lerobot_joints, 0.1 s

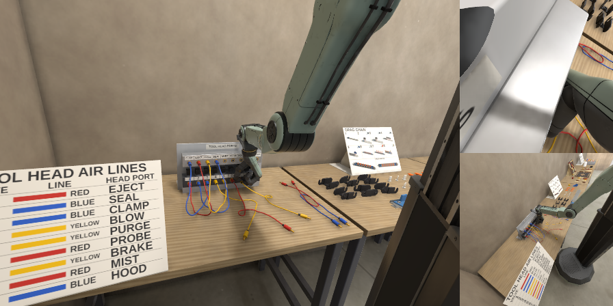R joints 52 21 62 -7 -78 93, 432 -431 41, 45 24 -86, -66 -56 -50, 0, tips 22 44 128, 24 69 130, 8 54 77, -13 51 68. Torso joints 831. Base. Camera 103 386 491, 41 -85 -32, -89 -45 6
{"j1.pos": 51.6, "j2.pos": 20.9, "j3.pos": 61.7, "j4.pos": -7.0, "j5.pos": -77.6, "j6.pos": 93.0, "grip.pos": 0, "thumb_x.pos": 22.5, "thumb_y.pos": 43.9, "thumb_z.pos": 127.5, "index_x.pos": 24.5, "index_y.pos": 68.8, "index_z.pos": 130.1, "middle_x.pos": 8.2, "middle_y.pos": 53.9, "middle_z.pos": 76.7, "ring_x.pos": -13.4, "ring_y.pos": 51.5, "ring_z.pos": 68.4, "t1.pos": 831.4, "forward.pos": 0.0, "left.pos": 0.0, "turn_left.pos": 0.0}

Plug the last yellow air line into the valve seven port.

{"j1.pos": 51.5, "j2.pos": 21.7, "j3.pos": 60.6, "j4.pos": -6.9, "j5.pos": -76.9, "j6.pos": 92.7, "grip.pos": 0, "thumb_x.pos": 26.2, "thumb_y.pos": 61.6, "thumb_z.pos": 118.0, "index_x.pos": 28.3, "index_y.pos": 50.1, "index_z.pos": 119.1, "middle_x.pos": 8.2, "middle_y.pos": 53.2, "middle_z.pos": 76.5, "ring_x.pos": -13.3, "ring_y.pos": 50.7, "ring_z.pos": 68.2, "t1.pos": 831.4, "forward.pos": -0.1, "left.pos": 0.0, "turn_left.pos": 0.0}
